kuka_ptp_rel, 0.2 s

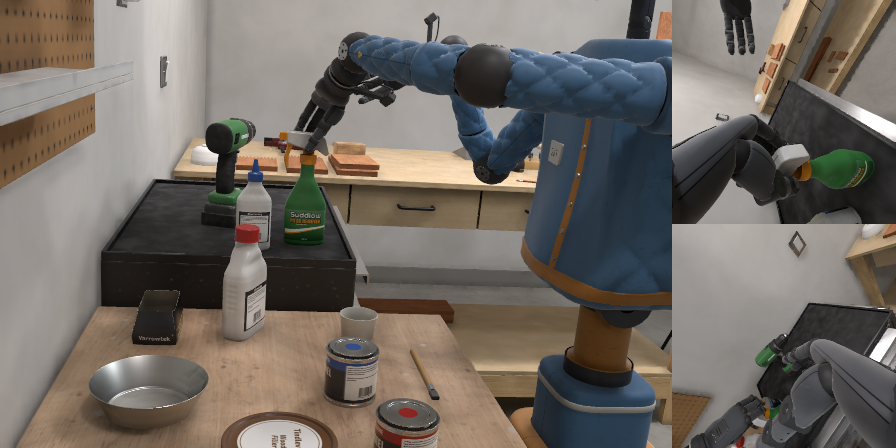R joints 12 41 39 136 71 -89 105, 420 -367 410, 56 81 -18, 70 -58 -43, 96, tips 17 -13 122, 29 106 124, 6 107 125, -18 107 121. L joints 94 -4 -87 60 88 -49 -37, 575 -170 282, 45 -3 -89, 6 100 0, 25, tips 17 -24 124, 25 -66 125, 6 -65 125, -14 -64 121. Torso joints 469. Camera 688 1230 479, -12 -96 -25, -99 11 7

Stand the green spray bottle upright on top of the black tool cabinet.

L: PTP_REL {A1 1.51, A2 0.76, A3 0.59, A4 2.29, A5 -0.23, A6 -1.21, A7 2.07}
L: GRIP(50.5)
L: SET_thumb({thumb_x -0.1, thumb_y 9.3, thumb_z 0.0})
L: SET_index({index_x 1.7, index_y -13.3, index_z 0.1})
L: SET_middle({middle_x 0.0, middle_y -11.5, middle_z 0.1})
L: SET_ring({ring_x -0.7, ring_y -8.5, ring_z 0.1})
